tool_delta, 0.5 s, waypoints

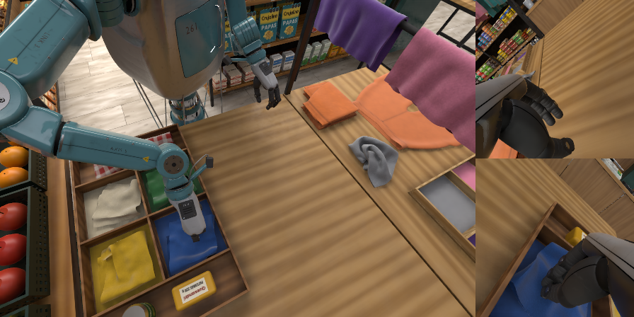R -82 595 151, 0 100 0, 32 0 -95, 0, tips 15 40 124, 21 51 126, 4 50 125. L 115 528 569, 7 100 -7, -70 9 71, 31, tips 15 -24 124, 21 -70 125, 4 -70 125. Base. Camera 1379, 3 85 53, 100 -4 0

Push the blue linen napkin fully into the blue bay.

R500500510t501513495i499488496m500495498 L500500500500500499499t500500500i500500500m500500500 B500500500
